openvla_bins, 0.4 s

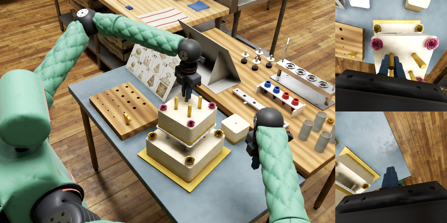R 303 186 1135, -1 75 66, 36 62 -70, 0. L 78 -68 1348, -1 75 67, 58 55 -60, 14. Base. Camera 1151, 1 -75 -66

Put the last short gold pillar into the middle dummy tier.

128 128 128 128 128 128 0 127 129 128 128 128 128 0 128 128 128
